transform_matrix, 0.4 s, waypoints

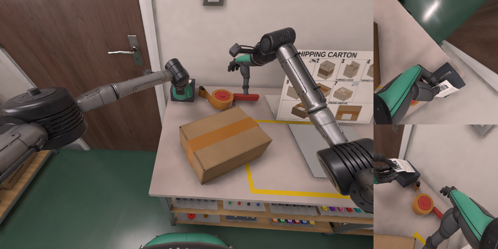R 639 -200 1006, 1 1 -100, 99 16 2, 96, tips 15 -33 109, 21 127 110, 4 127 111, -13 128 108, -30 123 86. L 706 24 949, 95 -12 -28, 28 -3 96, 0, tips 15 -46 123, 21 -57 125, 5 -59 126, -12 -55 122, -28 -56 109. Base. Head 0 45. Camera 110 0 1358, 66 0 -75, 0 -100 0
right matrix: -0.163 0.987 0.015 0.639 0.987 0.163 0.013 -0.200 0.011 0.017 -1.000 1.006; gripper: 0.096; thumb: 0.015 -0.033 0.109; index: 0.021 0.127 0.110; middle: 0.004 0.127 0.111; ring: -0.013 0.128 0.108; little: -0.030 0.123 0.086
left matrix: 0.128 0.276 0.953 0.706 0.992 -0.034 -0.124 0.024 -0.002 0.961 -0.278 0.949; gripper: 0.000; thumb: 0.015 -0.046 0.123; index: 0.021 -0.057 0.125; middle: 0.005 -0.059 0.126; ring: -0.012 -0.055 0.122; little: -0.028 -0.056 0.109
base: 0.000 0.000 0.000
head: 0.000 0.786

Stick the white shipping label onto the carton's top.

right matrix: -0.163 0.987 0.015 0.639 0.987 0.163 0.013 -0.199 0.010 0.017 -1.000 1.006
left matrix: 0.230 0.269 0.935 0.680 0.973 -0.062 -0.222 0.020 -0.002 0.961 -0.276 0.973; thumb: 0.017 -0.055 0.119; index: 0.020 -0.049 0.122; middle: 0.005 -0.056 0.125; ring: -0.011 -0.054 0.122
